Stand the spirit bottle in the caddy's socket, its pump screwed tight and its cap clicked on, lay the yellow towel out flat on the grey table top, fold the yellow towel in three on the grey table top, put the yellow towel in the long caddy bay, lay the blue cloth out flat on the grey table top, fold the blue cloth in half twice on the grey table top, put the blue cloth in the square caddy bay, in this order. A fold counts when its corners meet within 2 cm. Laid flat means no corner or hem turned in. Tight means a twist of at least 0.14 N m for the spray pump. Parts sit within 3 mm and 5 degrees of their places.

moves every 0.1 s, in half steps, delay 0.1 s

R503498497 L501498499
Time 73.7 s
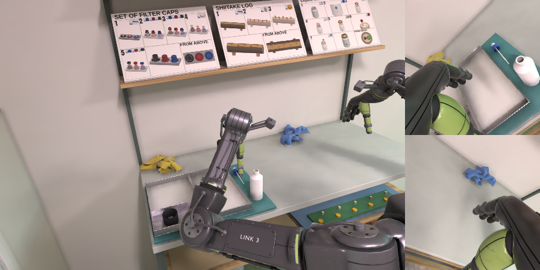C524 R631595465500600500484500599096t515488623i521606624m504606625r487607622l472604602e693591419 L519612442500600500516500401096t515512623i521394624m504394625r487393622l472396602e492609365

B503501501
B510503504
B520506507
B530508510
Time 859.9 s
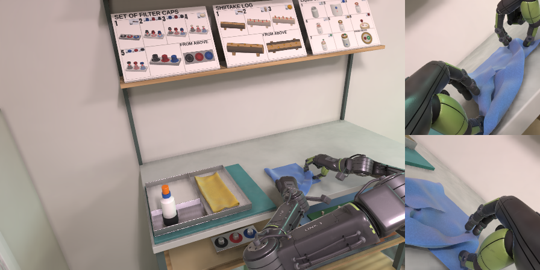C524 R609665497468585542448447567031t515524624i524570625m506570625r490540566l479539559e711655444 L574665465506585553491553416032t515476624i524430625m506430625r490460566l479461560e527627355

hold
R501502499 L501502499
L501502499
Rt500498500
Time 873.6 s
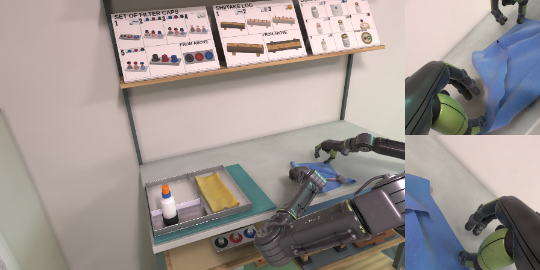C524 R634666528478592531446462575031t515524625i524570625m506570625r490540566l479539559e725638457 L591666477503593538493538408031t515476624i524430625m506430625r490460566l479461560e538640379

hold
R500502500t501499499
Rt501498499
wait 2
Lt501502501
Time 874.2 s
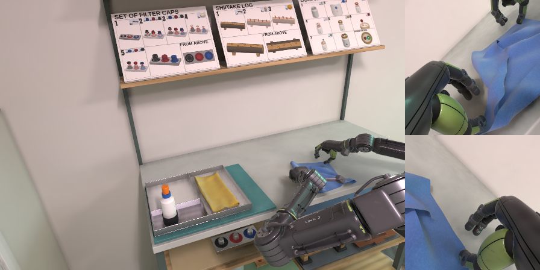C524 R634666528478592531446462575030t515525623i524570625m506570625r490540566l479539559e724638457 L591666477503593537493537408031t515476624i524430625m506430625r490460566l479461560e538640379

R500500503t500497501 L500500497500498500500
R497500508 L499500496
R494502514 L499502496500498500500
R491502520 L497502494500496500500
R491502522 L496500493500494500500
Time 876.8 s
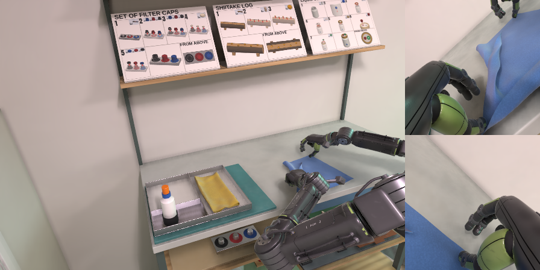C524 R622666547478593530446463575032t515523624i524570625m506570625r490540566l479539559e705631465 L585665472497593537506537407034t513479625i524430625m506430625r490460566l479461560e537641374

R504482499497498506500t500501500 L500456506t501497499
R504482496497498506500t501501500 L503458514501502499500
R504486493497498506500 L505466523500504494500t501497500
R504490493497498506500 L508472534502506493500t501499500
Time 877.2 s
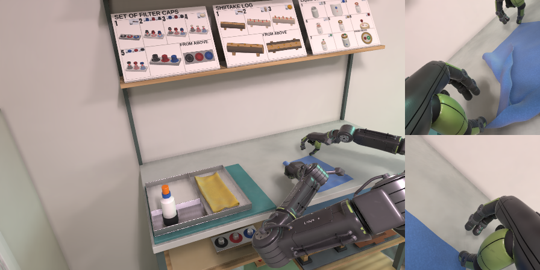C524 R623663546474592528446462575031t515524624i524570625m506570625r490540566l479539559e707630465 L585657475499593538506538408032t514477624i524430625m506430625r490460566l479461560e536638377

R506492494497498506500 L512476544502506493500
R506492494499498504500 L516478554502506493500
R504494493499498504500 L519480563502506493500
R504496493497496506500 L522486568502506493500
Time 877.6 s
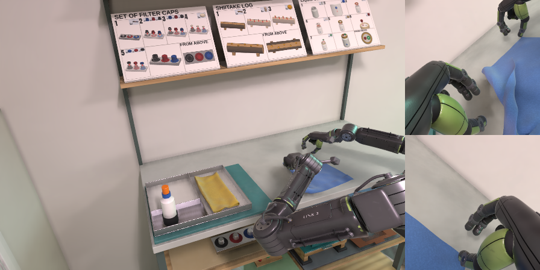C524 R623662545471592526446462575031t515524625i524570625m506570625r490540566l479539559e709630465 L588652486506592538504538408032t515476624i524430625m506430625r490460566l479461560e538637385

R506496492 L523488570502506493500e526492556
R506496492499498504500 L522490565503504494500
R504496490497498506500 L522492560504504493500
R504498490497498506500 L523496556503506492500
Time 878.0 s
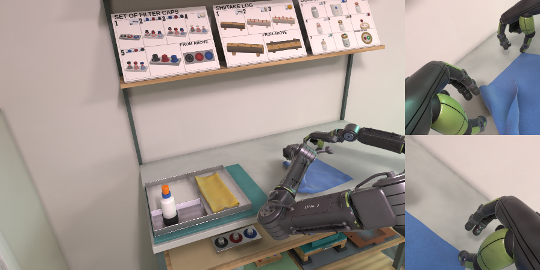C524 R624661544467591524446461575031t515524625i524570625m506570625r490540566l479539559e711630465 L593651501512592539502539408032t515476624i524430625m506430625r490460566l479461560e544636397

R503496492497498506500 L523496556502506493500
R503498492497498506500 L525500557503506494500
R503498492497496506500 L525504557503506494500
R504500490497496506500 L526508556502504493500
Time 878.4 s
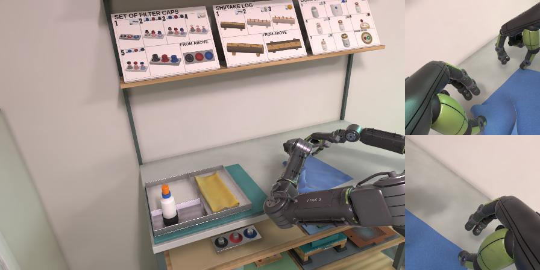C524 R625662542463590521446460575031t515524625i524570625m506570625r490540566l479539559e713631464 L598651513518590539499540408032t515476624i524430625m506430625r490460566l479461560e550635406

R504500490497498506500 L527508554502504493500
R503500492497498506500 L526512550503506494500
R503500492497496506500 L523516547503506494500
R503502492497498506500 L519522543501504496500
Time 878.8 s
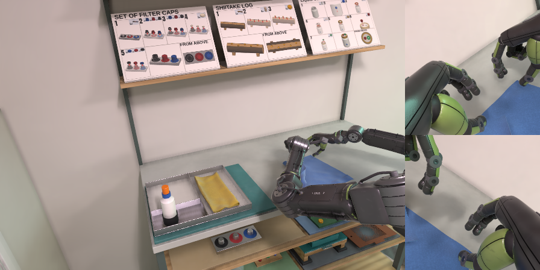C524 R625662541458589518446460574031t515524625i524570625m506570625r490540566l479539559e715631464 L604654526524589539497540409032t515476624i524430625m506430625r490460566l479461560e558633415

R503504492499498504500 L516524540501502496500
R502508490 L512530530
R500512492 L510538519501500499500
R500514494 L506538509
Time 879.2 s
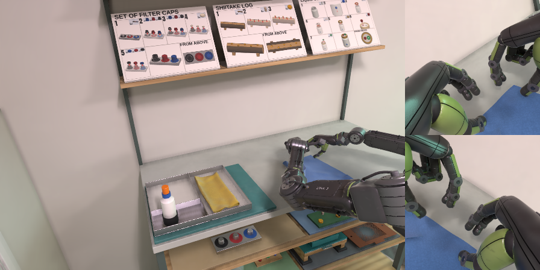C524 R626664540456588517446459574031t515524625i524570625m506570625r490540566l479539559e716632463 L607660534527588538497541409032t515476624i524430625m506430625r490460566l479461560e566631421

R499512496 L501530501
R499506496 L497516497
hold
hold
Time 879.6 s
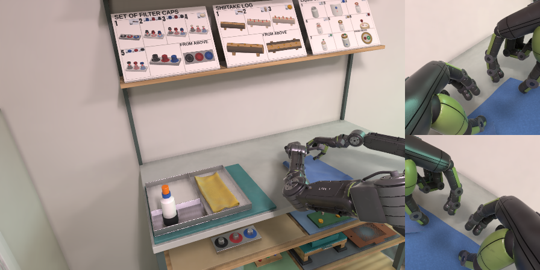C524 R626666540456588517446459574031t515524624i524570625m506570625r490540566l479539559e716633462 L608666535527588539497541409032t515476624i524430625m506430625r490460566l479461560e569633422

L499498499
hold
R500498497
Rt499499500
hold
R499498496t499498500
R497498494 L501496496
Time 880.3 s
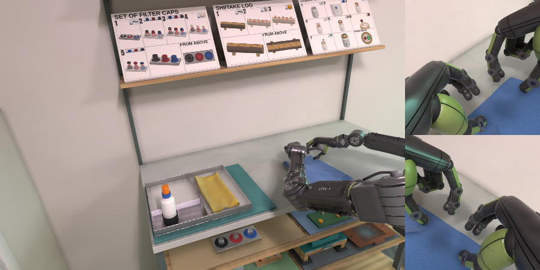C524 R626666539456588517446459574030t515524624i524570625m506570625r490540566l479539559e716633462 L608666535527588539497541409032t515476624i524430625m506430625r490460566l479461560e569633422

hold
L499498496
hold
hold
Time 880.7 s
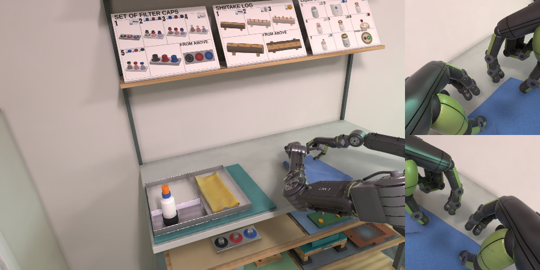C524 R626666539456588517446459574030t514524624i524570625m506570625r490540566l479539559e716633462 L608666535527588539497541409032t515476624i524430625m506430625r490460566l479461560e569633421

hold
R499500499 L500498497
Rt501497501 L500500497
hold
L500502497
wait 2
Rt501497500
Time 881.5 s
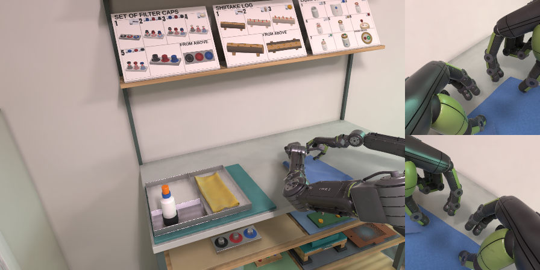C524 R626666539456588517446459574031t515524624i524570625m506570625r490540566l479539559e716633462 L608666535527588539497541409031t515475624i524430625m506430625r490460566l479461560e569633421

hold
Lt500502501
R499500496
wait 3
L499502496t499503500
L492502494
L482502493
L472502491500498500500
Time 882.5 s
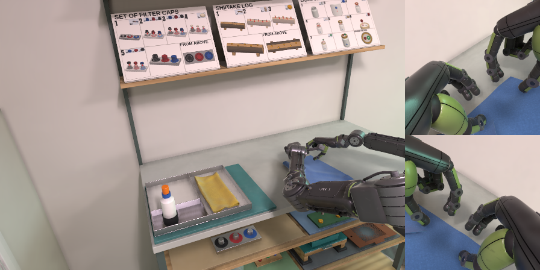C524 R626666539456588517446459574031t515524624i524570625m506570625r490540566l479539559e716633462 L607666534527588539497541409030t516475624i524430625m506430625r490460566l479461560e569633421

L463502488t499504500
L462504487500498500500
L462506487t497505501
R500502497t499497501 L462506487500498500500t496505501
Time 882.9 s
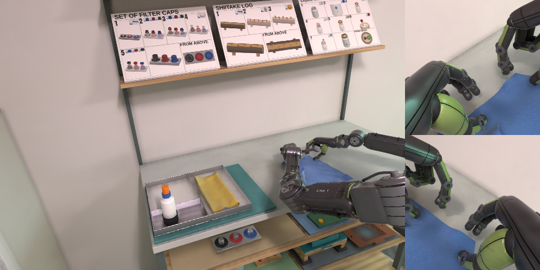C524 R625666539456588517446459574031t516524624i524570625m506570625r490540566l479539559e716633462 L601666533527588539498541409030t518475624i524430625m506430625r490460566l479461560e565634419

L461506488499496501500t495506501
Rt498497501 L461508488499496501500t494507501
R500500500500500500500t497496501 L459508487t493507501
L458510485499498501500t492508501
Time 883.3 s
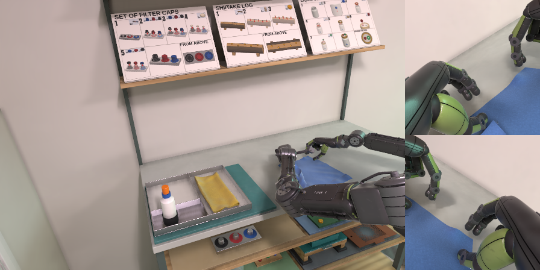C524 R625666539456588517446459574030t517525625i524570625m506570625r490540566l479539559e716634462 L594667531527588540500541409029t519474624i524430625m506430625r490460566l479461560e561634416

Rt496495500 L459510487499498501500t491508501
Rt495495500 L459510487499496501500t491509501
L458510485t490510500
Rt495495500 L456512484t490510500
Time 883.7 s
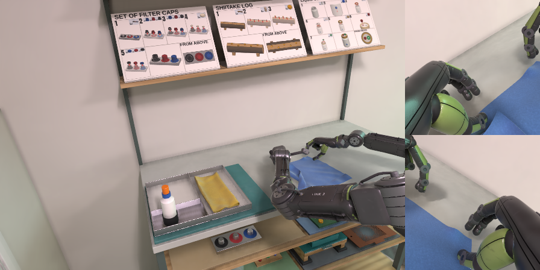C524 R625666539455588516447459574030t517524625i524570625m506570625r490540566l479539559e716633462 L587667529526588540502541409029t518473624i524430625m506430625r490460566l479461560e557634414

Rt494495500 L455512485500498503500t489511500
L456512487500496503500t489512501
R501502499t495496500 L459512487t491512501
L458512485499498501500
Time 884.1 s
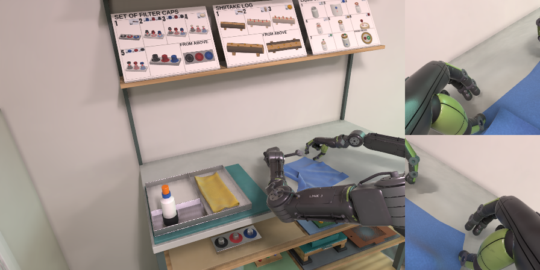C524 R625666539455588516447459574031t515524624i524570625m506570625r490540566l479539559e716633462 L579666527525588541503542409029t516474624i524430625m506430625r490460566l479461560e553633411

R503502500t497496500 L458514485499498501500t491513501
L461514485499496501500t493513501
L461514485t493514501
R503502500 L461514485t494514501
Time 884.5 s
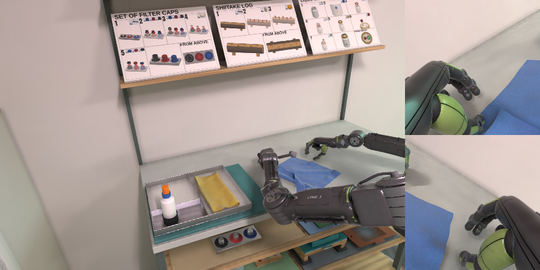C524 R625666539456588516446459574031t514524624i524570625m506570625r490540566l479539559e716633462 L571666525525587542505542409030t513474624i524430625m506430625r490460566l479461560e550632408

L462514487499498501500
Rt498496501 L469514488
Rt499496501 L478514488t495513500
hold
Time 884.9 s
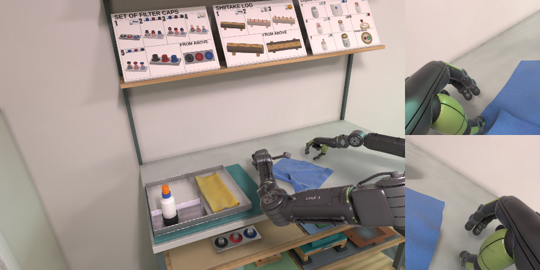C524 R625666539456588516446459574031t514524624i524570625m506570625r490540566l479539559e716633462 L565666523524587542506542409031t513476624i524430625m506430625r490460566l479461560e547631406

L494514494t496513500
hold
Lt497513501
R501500499t499496501 L499510496497498503500
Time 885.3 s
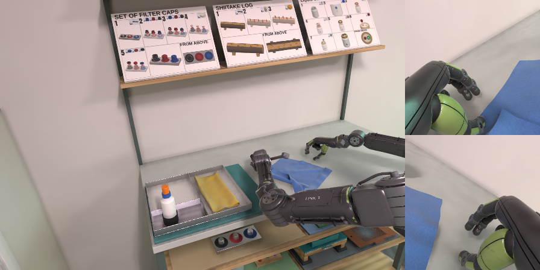C524 R626666539456588516446459574031t514524624i524570625m506570625r490540566l479539559e716633462 L563666523524588542506542409032t514477624i524430625m506430625r490460566l479461560e547631405

R501494496501498499500 L501504501496496504500t497512501
R502486490501496499500 L506496506496492507500
R500480486503496497500t500497500 L513488504497490511500
R497478480503494497500t501501499 L524484505497488514500t498507501
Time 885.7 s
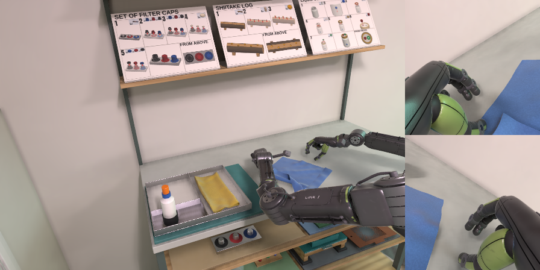C524 R626665538456589516445460573034t514521625i524570625m506570625r490540566l479539559e717633462 L564665524519589541508540409038t512483625i524430625m506430625r490460566l479461560e547631407

R495480472503492497500t501503499 L537482506497486517500t500502501
R494484465501492499500 L547482508497486517500t503493500
R491488462501492499500 L551486506497484517500t504490499
R488490462501490499500 L549490505497484520500t503491499
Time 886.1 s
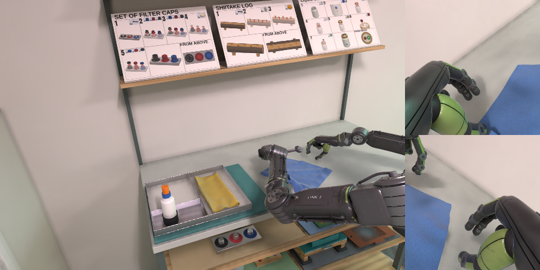C524 R624662532457589515440459569032t515523624i524570625m506570625r490540566l479539559e720633462 L571662526504592539513538409039t513484625i524430625m506430625r490460566l479461560e552633410

R488494462503490497500 L545496501495486521500
R491500459503492497500 L540502489494486520500t501497500
R489506457503492497500 L537508475494486520500
R491510462503492497500 L533514468494488520500
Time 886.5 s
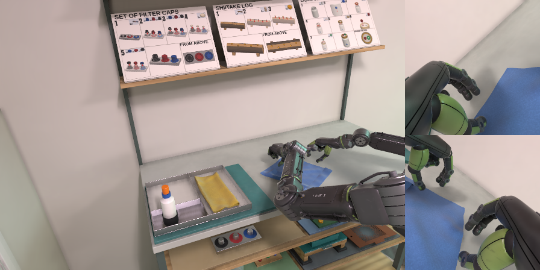C524 R622661524458590514435459564032t515523624i524570625m506570625r490540566l479539559e722634460 L580662525487593535518537409032t515477625i524430625m506430625r490460566l479461560e560636414

R492514472 L523514469495490518500
R495518480501496499500 L510514476497492514500e507506502
R496518487 L500518483497496508500
R499514493 L493514490499498504500
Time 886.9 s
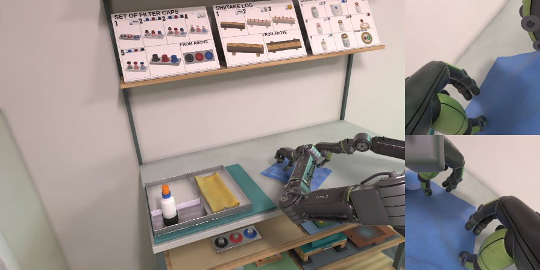C524 R621665519459590514432459561032t515523624i524570625m506570625r490540566l479539559e723636459 L584666519473591531519537409031t515476625i524430625m506430625r490460566l479461560e564639414

R499508496
L494508497499500501500t499503500
hold
Lt499505500
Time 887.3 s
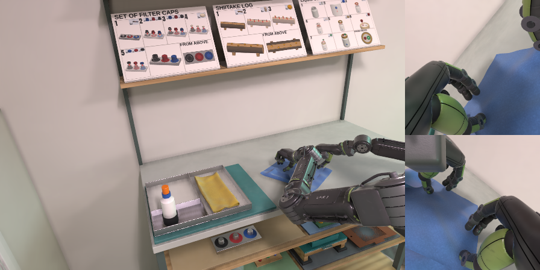C524 R621666518458590514432459561030t515525624i524570625m506570625r490540566l479539559e723637458 L583666519472591531519537409029t516473624i524430625m506430625r490460566l479461560e564639414

Lt498505501
R499504499 L493502498t498506501
R501504499t501498501 L489500497
R506504497500502500500 L487500496t498506501
R510504496500504500500t500497501 L487500496
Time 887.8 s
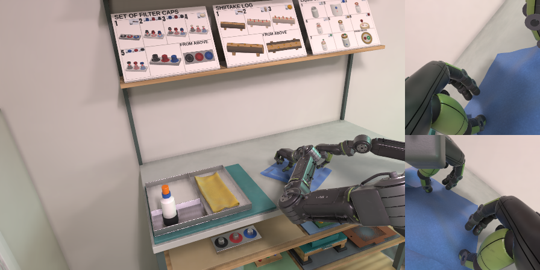C524 R621666518458590514432459561029t516526624i524570625m506570625r490540566l479539559e723637458 L582666519472591531519537409031t515476624i524430625m506430625r490460566l479461560e563639414

R517504495499504499500t499496501 L486502494
R521502493499504499500t498494501 L485502493
R527502493500504500500t498493501 L485502493
R527502493500504500500 L485502496
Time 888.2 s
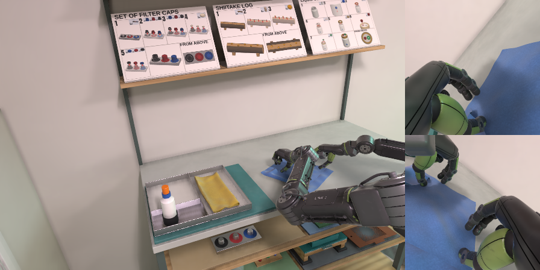C524 R624666518459590515434459563028t516527624i524570625m506570625r490540566l479539559e725638457 L580666518472591531519537409032t515477624i524430625m506430625r490460566l479461560e562639413

R527502493501506499500t497493501 L482502495
R524502493t497492501 L482502495
R523504492500504500500 L483502494t500503500
R523504495499506499500 L483502494
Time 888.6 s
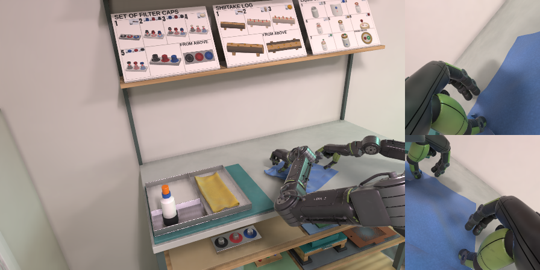C524 R630666516459590517436459565030t516525625i524570625m506570625r490540566l479539559e730638455 L577666517472591531519537409033t515477624i524430625m506430625r490460566l479461560e560639412

R523504495t497492500 L482504495t500502500
R523506495500504500500 L482504495
R524506496500506500500 L482504495t499502501
R524506496t497492501 L482502495t499502501
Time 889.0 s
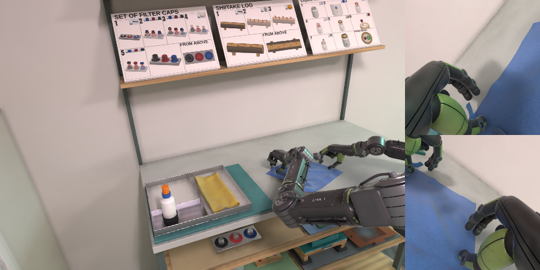C524 R634666516459590518439459567030t516524624i524570625m506570625r490540566l479539559e734639452 L574666516472591531519537409032t515477624i524430625m506430625r490460566l479461560e558638411

R524506493500504497500 L482502495
R524506493500506497500 L482502495
R523506495500506500500 L482502495
R523506495500504500500 L482502495
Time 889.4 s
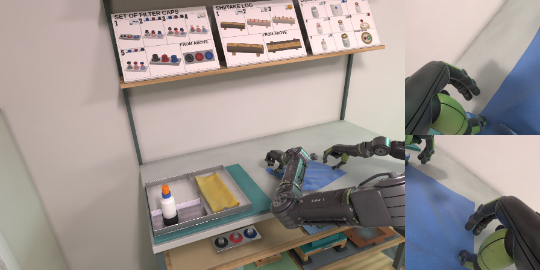C524 R639666515461590519441459569030t515524624i524570625m506570625r490540566l479539559e737639450 L571666516472591531519537409032t515476625i524430625m506430625r490460566l479461560e556638409

R524504493499504499500 L482502493
R524506493499504499500 L482502493
R521506493501504499500t496492501 L483502494t498502500
R518506496501504499500 L486502497
